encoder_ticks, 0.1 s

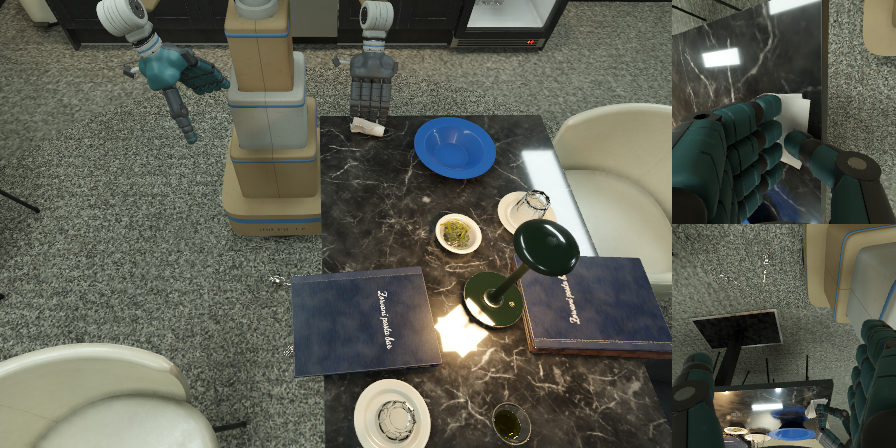R joints -7 -4 105 18 -95 -172, 348 -133 881, 5 37 -93, -99 15 0, 156, tips 0 -96 181, 43 93 184, 14 93 184, -14 93 184, -43 93 184. L joints -33 9 97 24 -36 -22, 264 324 771, 52 -5 -86, -85 7 -52, 1, tips 0 14 178, 43 -13 183, 14 -13 183, -14 -13 183, -43 -13 183. Torso joints 725. Camera 1159 179 1630, -51 4 -86, 3 100 2
1964,1997,3243,2248,962,88,156,0,-96,181,43,93,184,14,93,184,-14,93,184,-43,93,184,1675,2151,3157,2319,1635,1797,1,0,14,178,43,-13,183,14,-13,183,-14,-13,183,-43,-13,183,725

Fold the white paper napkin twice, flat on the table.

1964,1997,3243,2248,962,88,156,0,-96,181,43,93,184,14,93,184,-14,93,184,-43,93,184,1676,2151,3154,2320,1636,1797,6,0,17,181,43,-15,183,14,-15,183,-14,-15,183,-43,-15,183,725
